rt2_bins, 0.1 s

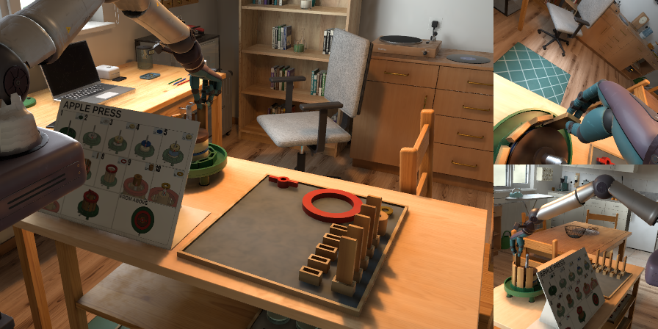R 800 69 201, -3 0 -100, 99 -12 -3, 8, tips 15 33 125, 24 55 125, 6 56 126, -10 40 64, -21 39 58. Base. Camera -425 -663 651, 82 39 -41, 43 -90 1

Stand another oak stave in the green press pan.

0 128 128 122 128 128 128 245 128 128 128 128 128 128 128 128 128 128 128 128 128 128 128 128 128 128
